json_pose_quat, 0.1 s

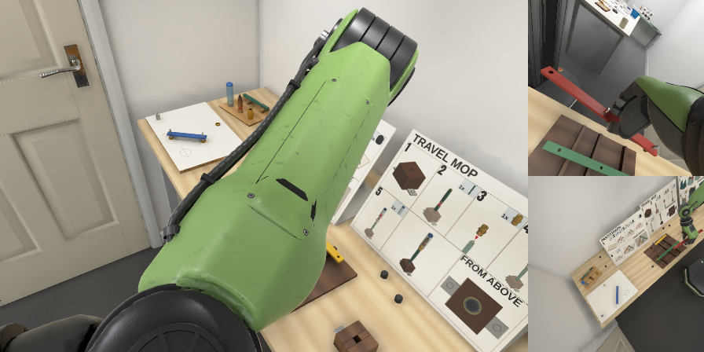R 421 -407 187, 0 0 -100, -2 100 0, 12, tips 16 32 124, 21 60 126, 4 59 125, -12 57 122. Base. Camera -48 -175 755, 69 -34 -64, -45 -90 0
{"arm": {"position": [0.421, -0.407, 0.187], "rotation": [0.001, 0.012, -1.000, 0.000], "gripper": 0.012, "thumb": [0.016, 0.032, 0.124], "index": [0.021, 0.060, 0.126], "middle": [0.004, 0.059, 0.125], "ring": [-0.012, 0.057, 0.122]}, "base": [0.000, 0.000, 0.000]}

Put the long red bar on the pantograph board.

{"arm": {"position": [0.419, -0.407, 0.183], "rotation": [0.001, -0.034, -0.999, -0.001], "gripper": 0.000, "thumb": [0.015, 0.058, 0.114], "index": [0.021, 0.044, 0.119], "middle": [0.005, 0.052, 0.122], "ring": [-0.012, 0.054, 0.120]}}
